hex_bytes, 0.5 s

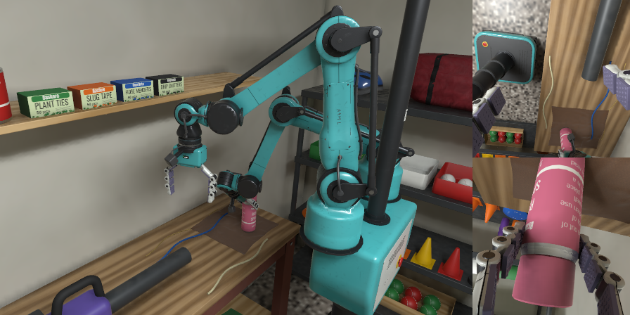R 84 782 1405, 41 71 57, -81 0 59, 63. L -117 494 917, 0 100 0, -95 0 33, 116. Camera 1800, 1 37 93, 100 -3 0

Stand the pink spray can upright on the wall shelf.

4E68024F37A980C79C8AB7FF802800800800800000
